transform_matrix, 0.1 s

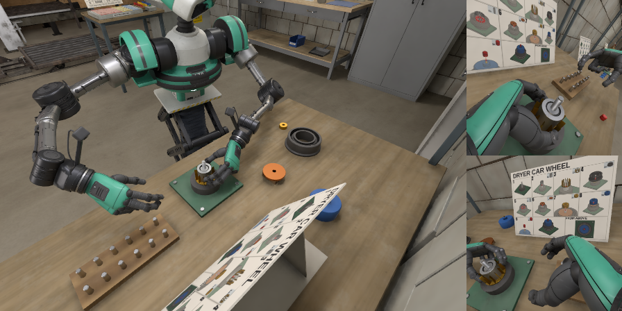R 542 -368 990, -14 73 -67, 98 18 0, 68, tips 15 5 124, 24 88 125, 6 88 125, -10 40 66, -21 39 60. L 510 -185 924, -25 -83 -50, -96 29 0, 54, tips 15 -12 124, 24 -79 125, 7 -83 125, -10 -43 56, -22 -42 51. Base. Camera 985 -397 1471, -61 41 -68, 55 83 0
right matrix: -0.124 0.983 -0.137 0.542 0.660 0.185 0.729 -0.368 0.741 0.000 -0.671 0.990; gripper: 0.068; thumb: 0.015 0.005 0.124; index: 0.024 0.088 0.125; middle: 0.006 0.088 0.125; ring: -0.010 0.040 0.066; little: -0.021 0.039 0.060
left matrix: -0.141 -0.957 -0.254 0.510 -0.476 0.290 -0.830 -0.185 0.868 0.003 -0.496 0.924; gripper: 0.054; thumb: 0.015 -0.012 0.124; index: 0.024 -0.079 0.125; middle: 0.007 -0.083 0.125; ring: -0.010 -0.043 0.056; little: -0.022 -0.042 0.051
base: 0.000 0.000 0.000

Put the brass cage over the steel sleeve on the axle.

right middle: 0.006 0.089 0.125; little: -0.022 0.039 0.059
left matrix: -0.140 -0.957 -0.254 0.510 -0.478 0.290 -0.829 -0.185 0.867 0.005 -0.498 0.924; gripper: 0.040; thumb: 0.015 -0.013 0.124; index: 0.023 -0.079 0.125; middle: 0.007 -0.082 0.125; ring: -0.011 -0.043 0.055
